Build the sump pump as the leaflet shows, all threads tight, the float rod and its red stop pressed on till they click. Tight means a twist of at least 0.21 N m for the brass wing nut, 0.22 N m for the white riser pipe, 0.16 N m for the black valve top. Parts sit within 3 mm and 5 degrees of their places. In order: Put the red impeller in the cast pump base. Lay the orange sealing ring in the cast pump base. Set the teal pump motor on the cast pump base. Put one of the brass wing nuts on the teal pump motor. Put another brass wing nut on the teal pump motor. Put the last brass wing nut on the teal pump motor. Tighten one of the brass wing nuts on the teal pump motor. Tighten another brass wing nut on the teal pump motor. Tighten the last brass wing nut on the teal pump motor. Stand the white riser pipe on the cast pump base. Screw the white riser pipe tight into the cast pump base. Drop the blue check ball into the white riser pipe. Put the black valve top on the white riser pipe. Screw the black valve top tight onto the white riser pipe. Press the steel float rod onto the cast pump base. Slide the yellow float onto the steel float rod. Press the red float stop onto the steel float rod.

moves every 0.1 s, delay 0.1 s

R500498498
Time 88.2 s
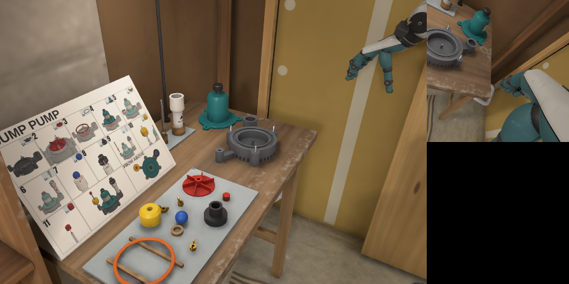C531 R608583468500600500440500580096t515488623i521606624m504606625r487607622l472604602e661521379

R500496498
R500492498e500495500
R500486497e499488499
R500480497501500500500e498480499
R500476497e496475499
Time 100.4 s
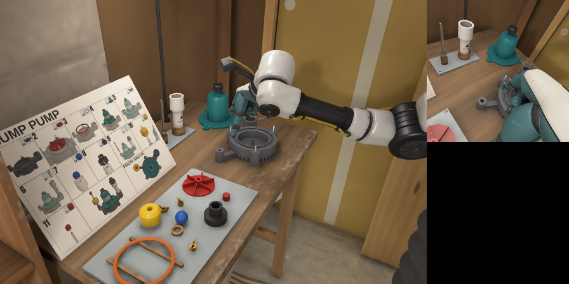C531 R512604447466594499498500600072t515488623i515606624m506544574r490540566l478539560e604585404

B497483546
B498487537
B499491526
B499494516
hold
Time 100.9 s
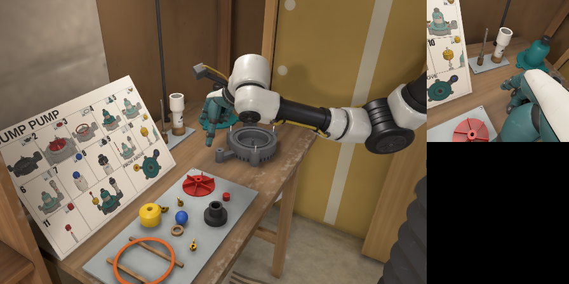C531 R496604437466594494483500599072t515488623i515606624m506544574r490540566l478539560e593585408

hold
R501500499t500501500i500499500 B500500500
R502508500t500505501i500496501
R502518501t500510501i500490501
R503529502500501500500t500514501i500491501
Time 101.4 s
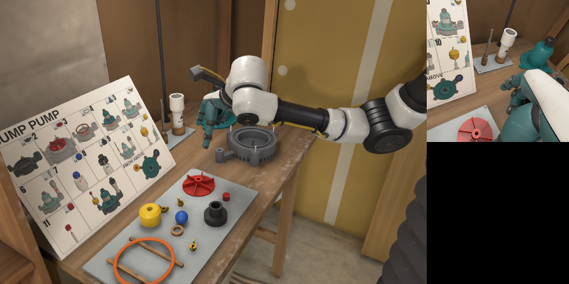C531 R495605436466594494482500598069t515490623i515604624m506544574r490540566l478539560e593585409

R504535502t500511500i500488500
R505538501500501500500t500512500i500487500
R504535500500501500500t500513500i500487500
R503529501t500508500
R503522501t500512499i500488499m500500499r500500499l501500499
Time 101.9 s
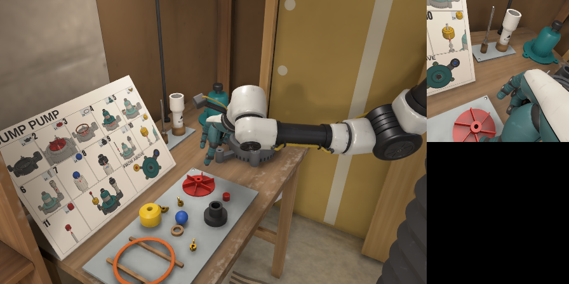C531 R497622437467594494483500599039t515510624i515583625m506544574r490540566l478539560e597587405

R502512500t500502500i500496500m500499500
Rt500502500i500498500m500499500
Rt501509499i501490499m500500499
Rt502524495i503475494m500500497r500500498l500500498
Rt500504500i500496500m500501500r499500500l499500500
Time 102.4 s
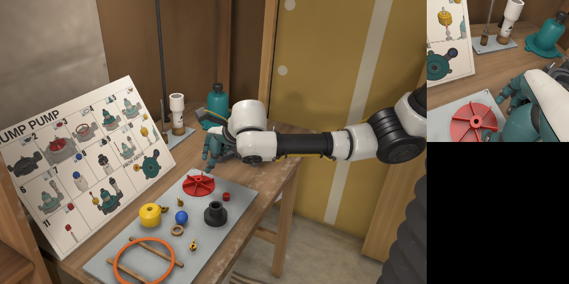C531 R497629438467594494484500599024t516519624i516573625m506543574r490540566l479539559e598588404

R498502498t499490501i498512502r500500501l500500501
R493509497m500500502
R489517496t499493501
R486522495
R489522496500500501500
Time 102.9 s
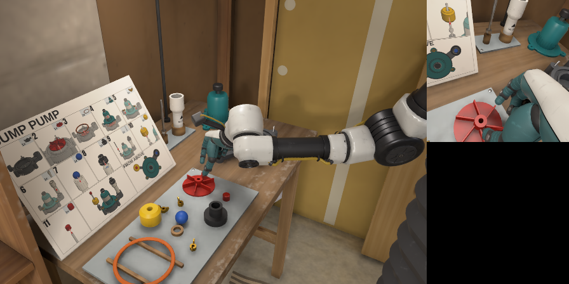C531 R495632437467594494484500599026t515519624i515575625m506543574r490540566l479539559e595588402

R494520497
R500515499
R501508499
R501502499
hold
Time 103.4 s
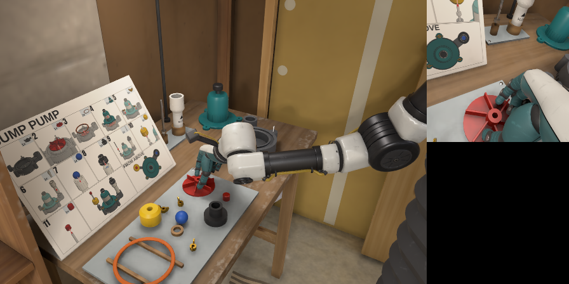C531 R492642436466594494484500599026t515518624i515575625m506543574r490540566l479539559e592589398

hold
Rt500507500i500495500
Rt500513500i500489500
Rt500512500i500489500
Ri500491500
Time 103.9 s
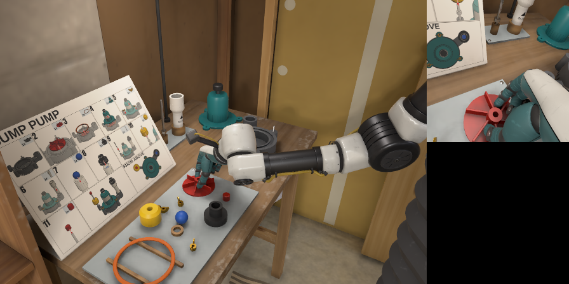C531 R492642436466594494484500599013t515527625i515568625m506543574r490540566l479539559e591589398

Rt501508498i501492498m500500499r500500499l500500499
Rt502520493i503480493m500500497r500500497l500500498
Rt504531486i506470486l501500497
Rt504532485i506470485m500500497r500500497
R500497499t503525490i505474489m500500497r500500497l501501497
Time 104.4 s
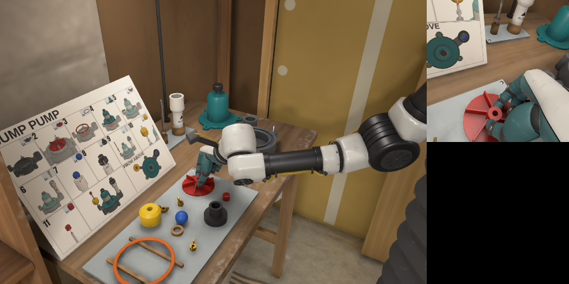C531 R492642436466594494484500599005t515533624i515563625m506543572r490540563l479539557e591589398

R501491499t501517495i503482494m500500497r500500497
R501483499t501514496i502485496m500500497r500500497l500500498
R501480500m500500497r500500497l500500498
R500481500i503486495m500500497l500500498
R501487500
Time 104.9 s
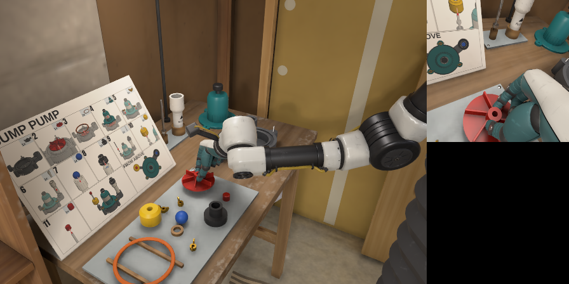C531 R492637436466594494484500599007t515532624i515563625m507544567r491540559l479540553e592588399

Rt502514496i502488496m500500497r499501499l500501499
Ri501487496m500501498l500501499
Rt502515495i501486495m500501498
Rm500501499r500501499l500501499
R503494502502502500500
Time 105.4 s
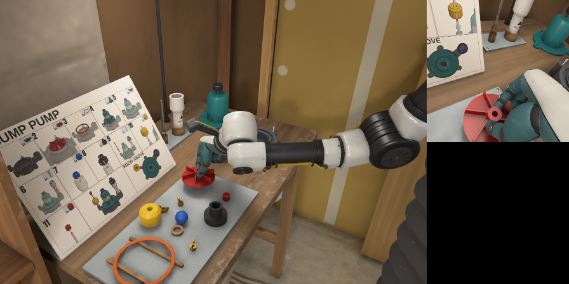C531 R492635436466594494484500599007t515532624i515563625m507545563r490541557l479541552e592588400

R508487509504505499500t502515495r500502499
R514479516507508498500
R520473523509511497500
R524471528509514498500
R527472532508516498500t502519494i503482494
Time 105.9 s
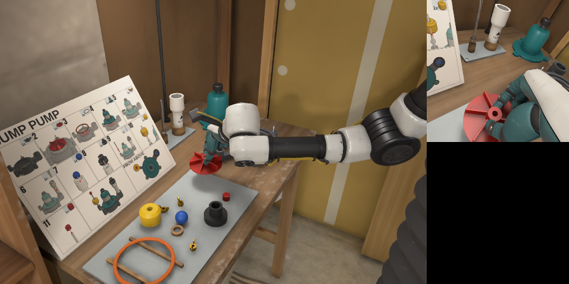C531 R498626444469595508496491599007t515532624i515563625m507545563r490542556l478542551e594588402

R530478534506517498500t503522492i504478492
R532485536503517499500t503525490i504475490
R534492538501517500500t504528488i505472488
R536498538499517501500t503527489i505474489
R536502537497516502500t503521492i504479492r500501499
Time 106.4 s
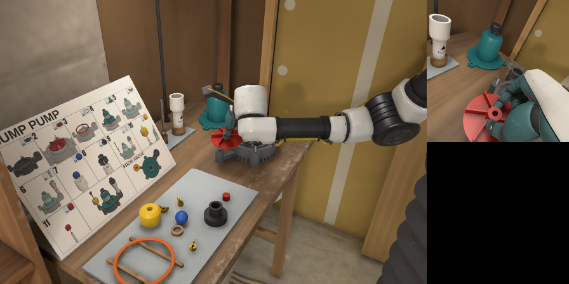C531 R514619463474594522524484596006t515533624i515563625m507545563r490543556l478542551e599584414

R537505536495515503500t502514495i503485495m500500499
R536508535494515505500t502516495i503484495
R534511532493514506500t502520493i502480493
R528513525494511505500t503523491i503477491
R518516515496506503500t503527489i504474489m500500501
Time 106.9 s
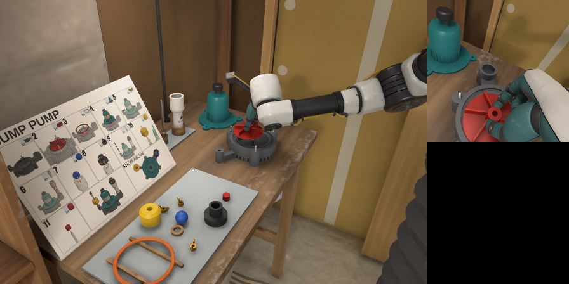C531 R531624481472594520548496587007t515532624i515563625m507545562r490543556l478542551e611573432

R508514506498503501500t503525491i505475490
R502507501t502516495i500483494m500501500l500501499
Rt505513496i494485494
R500499499t508513496
Ri500486495m500499500
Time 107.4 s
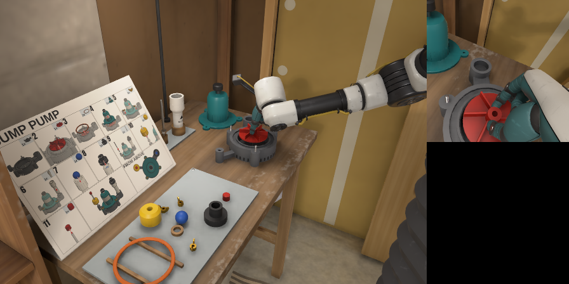C531 R534629484471594518552500585008t514532624i516563625m507546562r490543555l478543550e613571435

hold
R501501501496500501500
R501505502493500501500t500515495l500499501
R501509502493500501500t500517494i503484494
R500512500t499515495i502486495
